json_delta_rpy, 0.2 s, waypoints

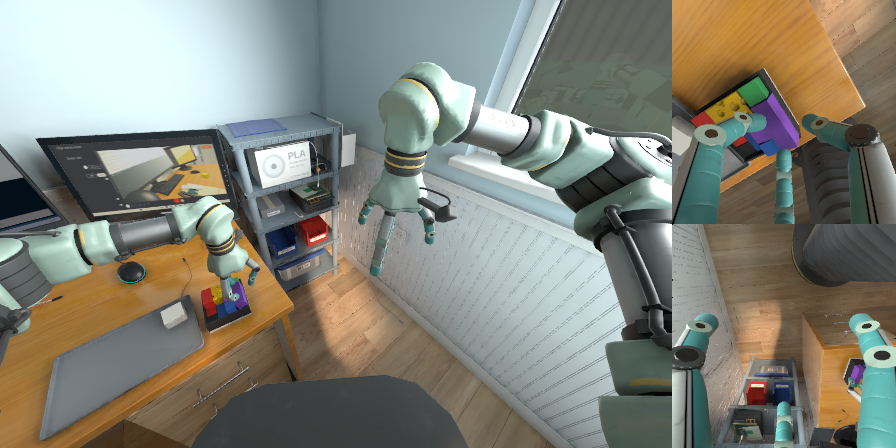R 433 -131 315, 0 0 -100, 0 100 0, 142, tips 0 -82 147, 71 41 147, -71 41 147. L 517 240 88, 0 1 -100, 44 -90 0, 44, tips 0 30 147, 26 -15 147, -26 -15 147. Base. Camera 113 -5 611, 79 -5 -62, -7 -100 0

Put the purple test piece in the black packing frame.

{"right": {"position": {"x": 0.0, "y": 0.0, "z": -0.1}, "rotation": {"roll": 0.0, "pitch": -0.1, "yaw": 0.0}}, "left": {"position": {"x": 2.2, "y": -4.5, "z": 0.4}, "thumb": {"thumb_x": 0.0, "thumb_y": -0.3, "thumb_z": 0.0}, "index": {"index_x": 0.3, "index_y": -0.2, "index_z": 0.1}, "middle": {"middle_x": 0.1, "middle_y": 0.1, "middle_z": 0.1}}}
